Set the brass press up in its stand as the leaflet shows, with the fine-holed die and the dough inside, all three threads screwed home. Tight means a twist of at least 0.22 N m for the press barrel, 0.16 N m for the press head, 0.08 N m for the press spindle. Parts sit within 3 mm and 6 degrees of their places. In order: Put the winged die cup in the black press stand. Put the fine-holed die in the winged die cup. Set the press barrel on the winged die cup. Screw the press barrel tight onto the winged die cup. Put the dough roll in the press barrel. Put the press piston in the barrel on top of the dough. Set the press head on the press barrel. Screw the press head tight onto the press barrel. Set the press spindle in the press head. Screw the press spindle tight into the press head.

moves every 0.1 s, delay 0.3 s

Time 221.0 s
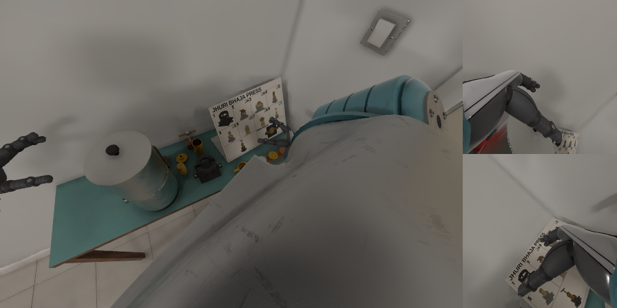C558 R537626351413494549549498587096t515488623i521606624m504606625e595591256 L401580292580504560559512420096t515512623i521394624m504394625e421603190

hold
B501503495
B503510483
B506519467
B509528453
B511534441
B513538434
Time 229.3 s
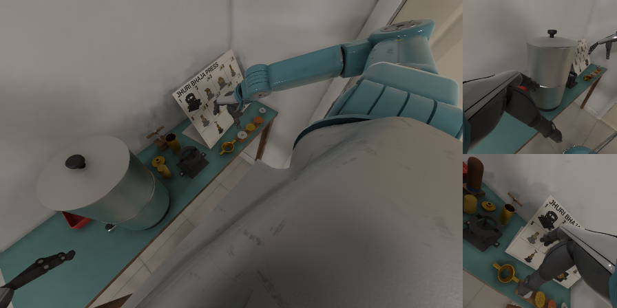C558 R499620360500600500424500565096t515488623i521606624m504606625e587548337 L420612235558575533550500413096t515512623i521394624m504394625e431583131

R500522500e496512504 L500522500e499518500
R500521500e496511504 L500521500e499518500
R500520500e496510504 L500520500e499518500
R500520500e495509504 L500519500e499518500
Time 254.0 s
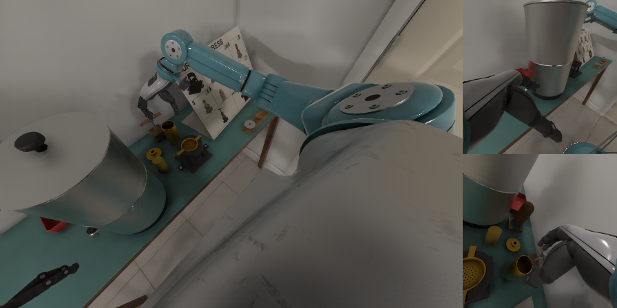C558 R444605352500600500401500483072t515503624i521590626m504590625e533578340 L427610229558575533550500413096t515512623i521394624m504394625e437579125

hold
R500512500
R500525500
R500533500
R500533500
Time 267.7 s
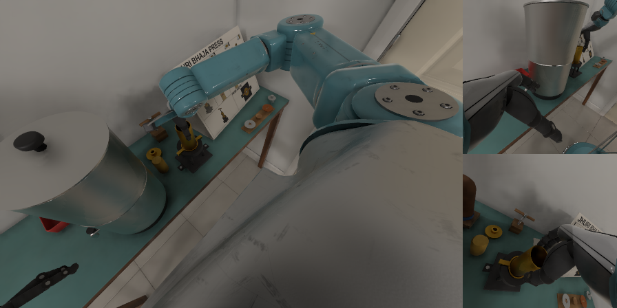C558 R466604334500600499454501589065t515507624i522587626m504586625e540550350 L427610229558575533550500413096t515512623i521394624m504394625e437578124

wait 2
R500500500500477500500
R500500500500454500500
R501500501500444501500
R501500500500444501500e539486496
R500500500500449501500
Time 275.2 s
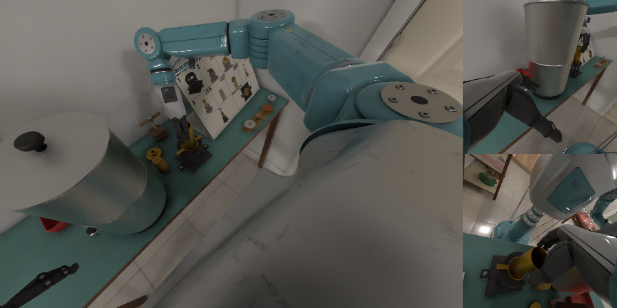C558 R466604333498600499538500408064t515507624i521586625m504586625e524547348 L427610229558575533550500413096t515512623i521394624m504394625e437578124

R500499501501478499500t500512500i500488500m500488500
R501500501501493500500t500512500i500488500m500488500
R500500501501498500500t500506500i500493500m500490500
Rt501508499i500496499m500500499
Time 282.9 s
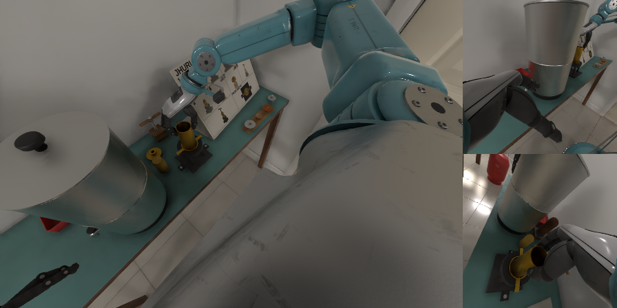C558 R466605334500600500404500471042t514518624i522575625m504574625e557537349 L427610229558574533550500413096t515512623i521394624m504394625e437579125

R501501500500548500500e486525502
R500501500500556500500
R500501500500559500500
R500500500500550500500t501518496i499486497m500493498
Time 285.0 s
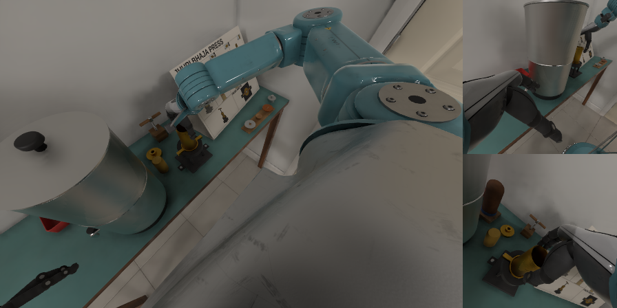C558 R466605333501600499422501563064t515508624i522586626m504586625e548548350 L427610229558575533550500413096t515512623i521394624m504394625e437578124

R499499501499461501500
R500499501500462501500
R500500501500462501500
R499500501500461501500
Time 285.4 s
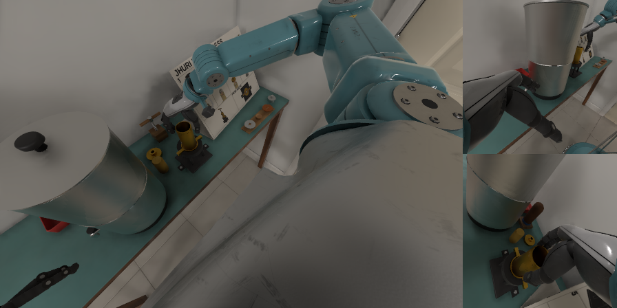C558 R466605333501600500400501500063t515508624i522586626m504586625e559541349 L427610229558574533550500413096t515512623i521394624m504394625e437579125

R499500500500456500500
R500500499500451500500e466506504
R500499499500447500500
R499499500500444501500
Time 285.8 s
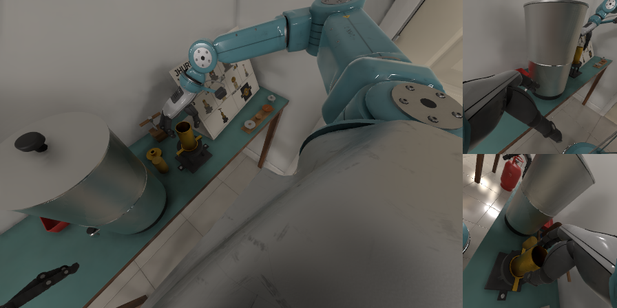C558 R466605334500600500415500447063t515508624i522586626m504586625e555542350 L427610229558575533550500413096t515512623i521394624m504394625e437579125

R499499499500442500500e447503495
R500500499501442500500
R500500500501442500500
R501501500501442499500e453498487
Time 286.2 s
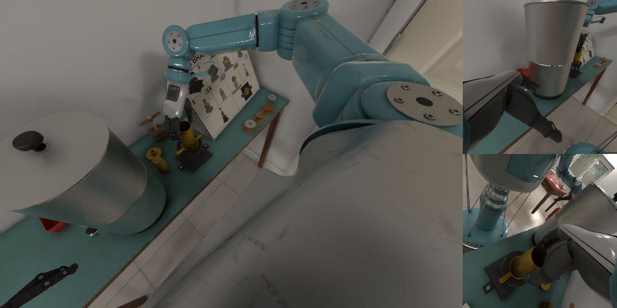C558 R466604334499600499477499403063t515508624i522586626m504586625e540544350 L427609229558575533550500413096t515512623i521394624m504394625e437578124

R500501501502442499500
R500500501502443500500t500501500m500499500e467491487
R500500500502458500500t500506500i500495500m500493500
R500500501502478500500t500512500i500490500m500488500
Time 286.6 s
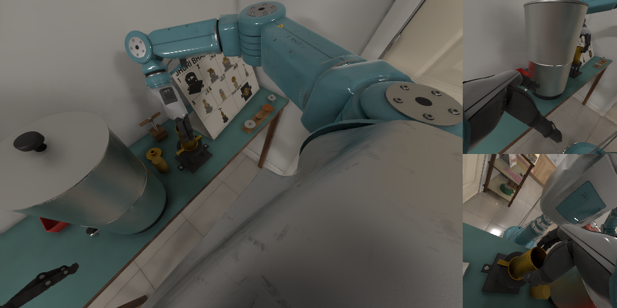C558 R466604333499600498556499417063t515508624i522586626m504586625e519545346 L427610229558575533550500413096t515512623i521394624m504394625e437578124

R500500501501492500500t500511500i500490500m500488500
R500500501t500510500i500489500m500495500
Rt500496500i500494500m500500499
Rt500509498i499493498m500496498
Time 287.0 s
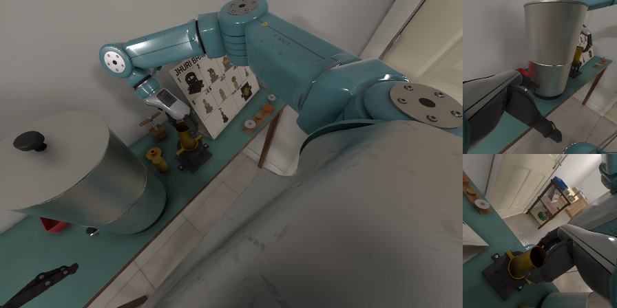C558 R466604333499600499589501455048t515515625i522579626m504577626e510542343 L427609229558575533550500413096t515512623i521394624m504394625e437578124

Rt501525494i499485496m500491497
R500500500500506500500t503539488i499478494m500487497e500496500
R500500500500525500500t503539487i499476493
R500500500500543500500t504539487i499474492m501485496
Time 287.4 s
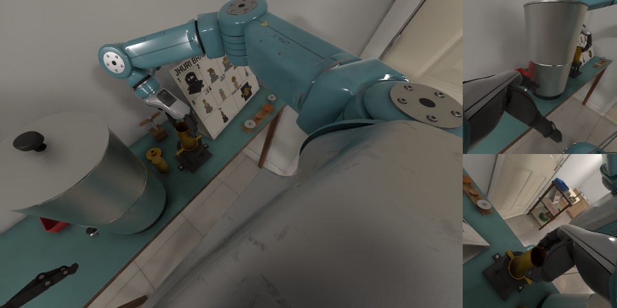C558 R466604334499600500590501455044t515516624i521575626m504574625e510542342 L427609229558575533550500413096t515512623i521394624m504394625e437578124

R500500500499551500500
R500500500499552500500e534502513
R501500500500552500500
R501500500500552500500
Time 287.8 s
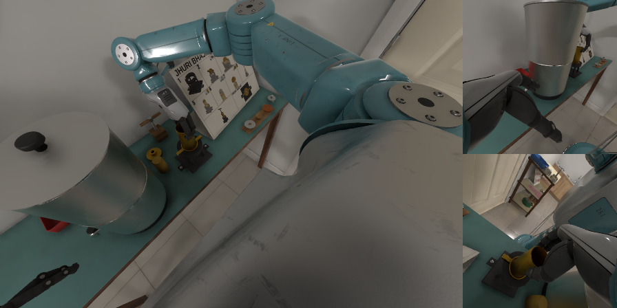C558 R466605334499600500564501423041t514518624i522574625m504574625e514543344 L427610229558575533550500413096t515512623i521394624m504394625e437578124

R501500501499551500500e546498508
R501500501499551500500
R501500500500552500500
R501500500500551500500e544492500
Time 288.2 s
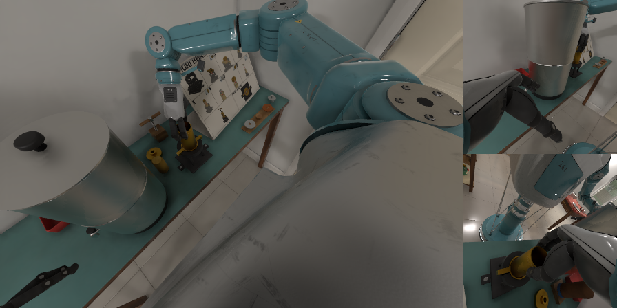C558 R466605333500600500494500400041t514518624i523574625m504574625e530544349 L427610229558574533550500413096t515512623i521394624m504394625e437578124

R501499501500548501500
R501500501500545500500
R501499500500539500500
R501499500500533501500t507538487
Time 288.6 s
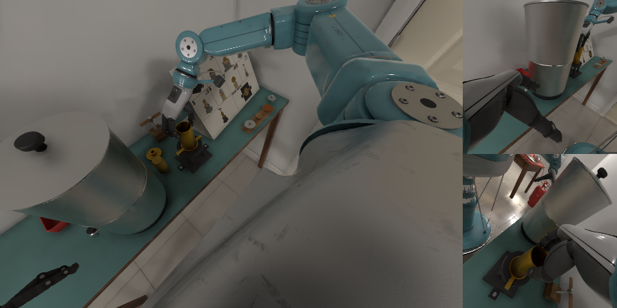C558 R466605334500600500428500430041t514518624i523574625m504574625e548541351 L427610229558574533550500413096t515512623i521394624m504394625e437578124

R501500500500530501500e509493498
R501500500500530500500
R501500500500530499500
R500499500500529500500
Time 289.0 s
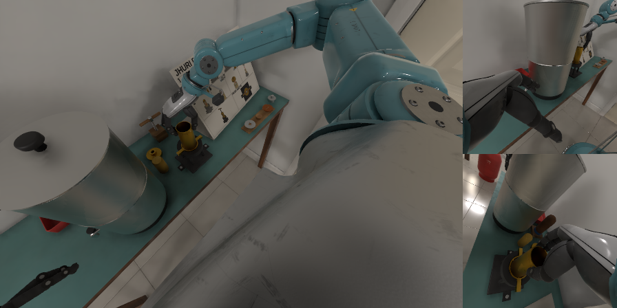C558 R466605334500600499403500477041t515518624i523574625m504574625e558538349 L427610229558574533550500413096t515512623i521394624m504394625e437578124

R500499500501524500500
R501499500501517500500
R501499501501512500500
R500500500500497500500t513538487i496475492m500483494
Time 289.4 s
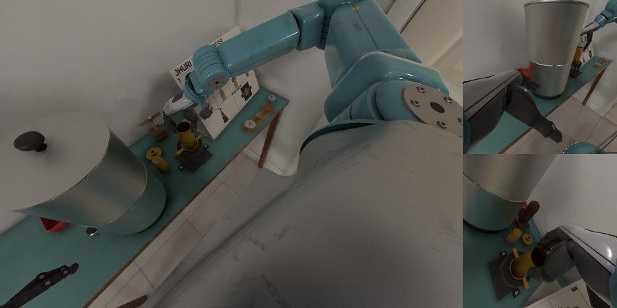C558 R466605333499600499402500518041t512518624i524574625m504574625e558538349 L427610229558574533550500413096t515512623i521394624m504394625e437578124

hold
hold
hold
Rt513539487
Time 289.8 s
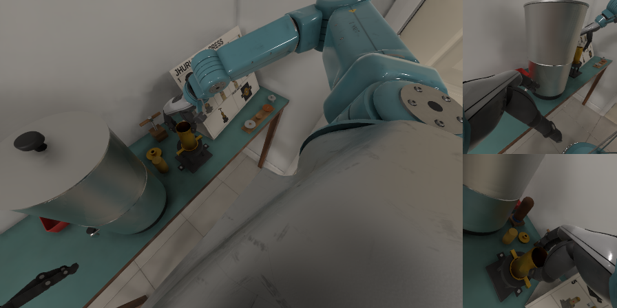C558 R466605333499600499403499524041t511518624i523574625m504574625e558539349 L427610229558575533550500413096t515512623i521394624m504394625e437578124

Rt509526494i498483496m500489497
Rt502506499i499496499m500497499
Rt500499500i500501500m500501500
Rt500499500i500501500m500501500
Rt501499500i500502500m500502500
Rt501498500i500502500m500502500
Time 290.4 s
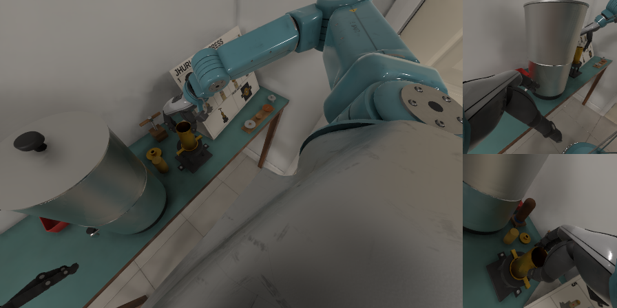C558 R466605333499600499403499523043t511517624i522575625m504575625e558539349 L427610229558575533550500413096t515512623i521394624m504394625e437578124

Rt501493500i499506500m500506500
Rt502490500i499513500m500511500
Rt502491500m500510500
Rt502495500i499505500m500505500
Rt502499500
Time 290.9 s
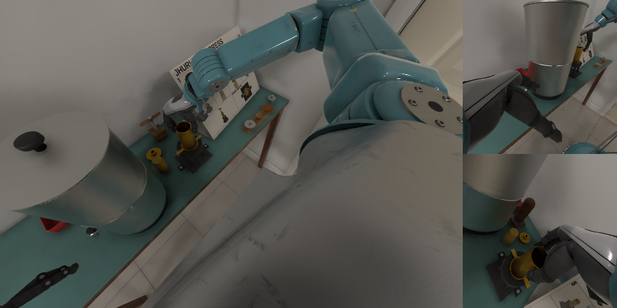C558 R466605333499600499403500524051t512513624i522579625m504579625e558539349 L427610229558575533550500413096t515512623i521394624m504394625e437578124

Ri500499500
Ri500499500
hold
R500499500
R500498500
R500495500
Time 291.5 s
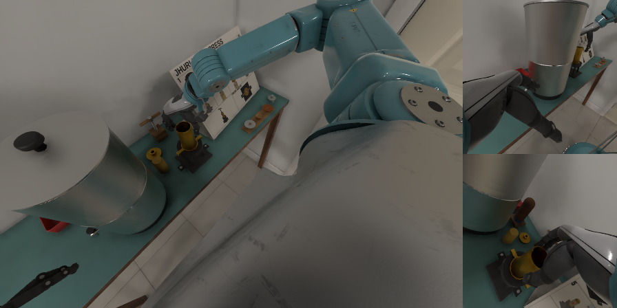C558 R466605333499600499403500524068t515505624i521588625m504588625e558539349 L427610229558575533550500413096t515512623i521394624m504394625e437578124

R500488500
R500481501
R500475500
R500477500
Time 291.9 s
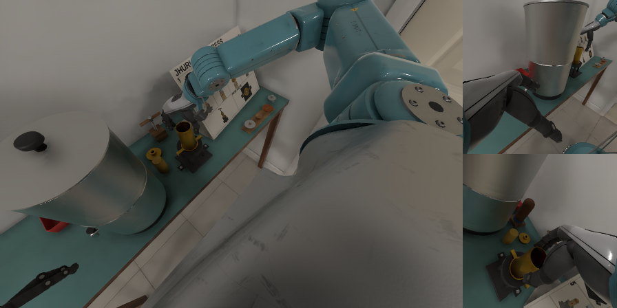C558 R466603333499600499403500524068t515505624i521588626m504588625e558538349 L427610229558575533550500413096t515512623i521394624m504394625e437578124

R500486500
hold
hold
hold
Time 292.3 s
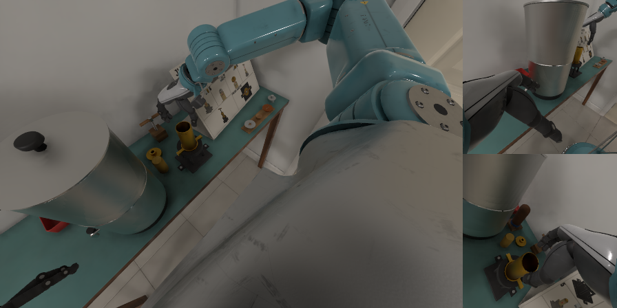C558 R466594333499600499403499524068t515505624i521588626m504588625e559535349 L427610229558575533550500413096t515512623i521394624m504394625e437578124

Rt500499500i500501500m500498500
Rt500495501i498506501m501484494
Rt500488500i496513499m501466478
Rt500485499i495514498m502463461
Rt500488498i496510498m502475462
hold
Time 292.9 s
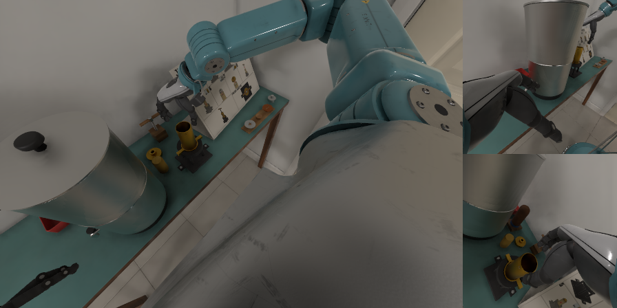C558 R466594333499600499403499524068t515504624i521591626m504582624e559535349 L427610229558575533550500413096t515512623i521394624m504394625e437578124

hold
Rm500499494
Rt500505501i500499500m500500495
R496498493499497500500t500511502i500494502
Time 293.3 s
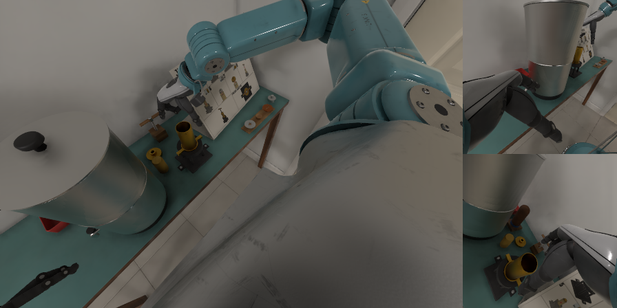C558 R466594333499600499403500524072t515488623i515606624m506544581e559535349 L427610229558575533550500413096t515512623i521394624m504394625e437578124

R490497484497493500500t500516501i500489501
R483498478496489500500t500513500i500485501e480494503
R478501476495486499500t500510500i500489500e473493503
R474507481495485499500t500504500i500496500
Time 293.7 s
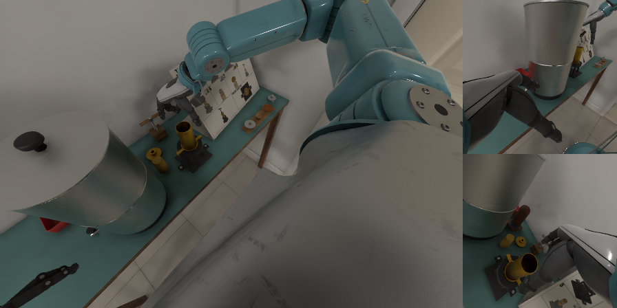C558 R465593332499600498403500522065t515493624i515603624m506544575e559535349 L427610229558575533550500413096t515512623i521394624m504394625e437578124

R471515488494484500500t500503500i500496500
R471523495494484500500t500505500
R470527501494484500500t500499500i500501500
R472527503495485500500t500501500i500498500
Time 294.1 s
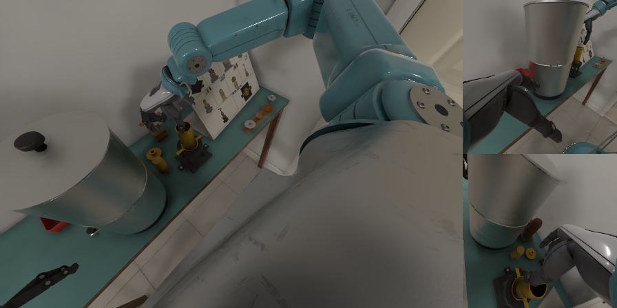C558 R457594323501600492400502504044t515507625i515589626m506544574e548533350 L427610229558575533550500413096t515512623i521394624m504394625e437578125

R475526503496486501500t501511499i501488499m500500498
R480522503496488501500t500500499i500498500m500499500
R484518503497490501500t500498500i500501500m500500501
R490511501498494500500t499494500i499505500m500500501
